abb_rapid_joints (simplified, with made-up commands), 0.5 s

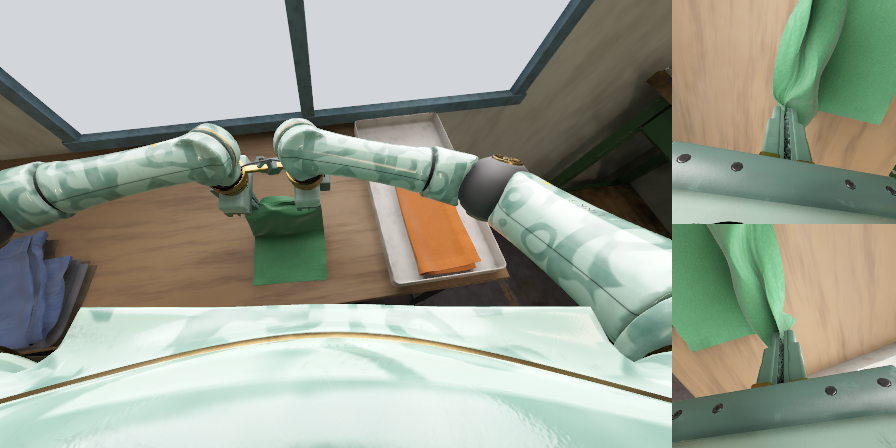R joints 62 3 -81 87 83 -111 23, 421 59 902, 17 3 -98, 98 6 17, 3. L joints 60 47 -80 117 83 -99 13, 408 193 903, 17 -1 -98, -98 -5 -17, 3. Torso joints 389. Base. Head 0 64. Camera 111 0 1404, 44 0 -90, 0 -100 0
T_ROB_R: MoveAbsJ [61.5,2.7,-81.2,87.3,83.1,-111.0,22.8], v10, fine, tool0;
T_ROB_R: g_MoveTo 2.8;
T_ROB_L: MoveAbsJ [60.1,47.5,-80.3,117.2,83.0,-98.6,12.9], v10, fine, tool0;
T_ROB_L: g_MoveTo 3.0;
Set_torso [388.9];
Set_base [0.0,0.0,0.0];
Set_head [-0.1,64.1];

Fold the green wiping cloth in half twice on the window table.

T_ROB_R: MoveAbsJ [61.5,2.8,-81.3,87.5,83.1,-111.2,23.0], v100, fine, tool0;
T_ROB_R: g_MoveTo 0.0;
T_ROB_L: MoveAbsJ [60.1,47.5,-80.3,117.4,83.1,-98.8,13.1], v100, fine, tool0;
T_ROB_L: g_MoveTo 0.0;
Set_base [43.0,2.5,0.0];
